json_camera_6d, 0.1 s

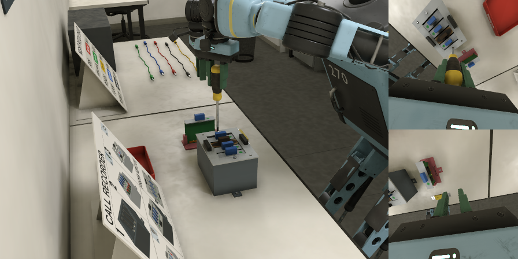R 24 -180 1379, 4 88 48, -26 -45 85, 24. L 63 -129 1156, 3 87 49, -81 -26 52, 29. Base. Camera 702, -4 -88 -48
{"right": {"position": [0.024, -0.180, 1.379], "rotation": [-0.965, 0.158, -0.208, -0.258, -0.451, 0.854], "gripper": 0.024}, "left": {"position": [0.063, -0.129, 1.156], "rotation": [-0.582, 0.413, -0.700, -0.812, -0.262, 0.521], "gripper": 0.029}, "base": [0.000, 0.000, 0.000]}

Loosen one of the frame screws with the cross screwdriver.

{"right": {"position": [0.023, -0.179, 1.379], "rotation": [-0.966, 0.158, -0.205, -0.256, -0.450, 0.856], "gripper": 0.024}, "left": {"position": [0.063, -0.129, 1.156], "rotation": [-0.582, 0.414, -0.700, -0.812, -0.262, 0.521], "gripper": 0.000}, "base": [0.000, 0.000, 0.000]}
